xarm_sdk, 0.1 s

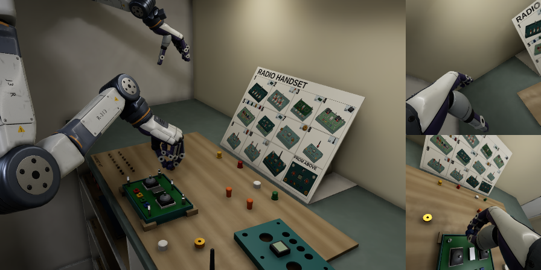R 398 -242 95, 1 1 -100, 85 -53 0, 3, tips 15 37 124, 24 59 125, 6 52 125, -10 41 58, -21 41 52. L 664 167 269, 0 0 -100, -100 1 0, 96, tips 15 12 123, 21 -106 124, 4 -106 125, -13 -106 122, -28 -104 102. Base. Camera 21 -934 509, 53 75 -39, 82 -58 0
right.set_servo_cartesian([398.0, -242.4, 95.2, 180.0, -0.7, 58.1])
right.set_gripper_position(29)
right.move_thumb(14.8, 37.0, 123.9)
right.move_index(24.3, 59.0, 125.4)
right.move_middle(5.8, 51.6, 124.8)
right.move_ring(-9.7, 40.9, 57.8)
right.move_little(-21.2, 40.8, 52.5)
left.set_servo_cartesian([663.8, 166.9, 268.9, -179.8, 0.1, -90.5])
left.set_gripper_position(850)
left.move_thumb(15.0, 12.1, 123.1)
left.move_index(21.1, -105.7, 124.2)
left.move_middle(4.0, -106.2, 125.3)
left.move_ring(-12.6, -105.9, 121.6)
left.move_little(-28.2, -104.4, 102.2)
base.move(0.0, 0.0, 0.0)

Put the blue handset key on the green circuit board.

right.set_servo_cartesian([333.8, -280.9, 91.1, 180.0, -0.3, 39.6])
right.set_gripper_position(0)
right.move_thumb(15.8, 46.9, 120.9)
right.move_index(22.8, 52.1, 123.2)
right.move_middle(5.8, 48.7, 123.7)
right.move_ring(-9.8, 41.1, 56.9)
right.move_little(-20.9, 41.4, 51.4)
left.set_servo_cartesian([664.3, 167.1, 268.4, -179.8, 0.1, -90.5])
left.move_thumb(15.0, 12.0, 123.1)
base.move(0.0, 0.1, 0.0)
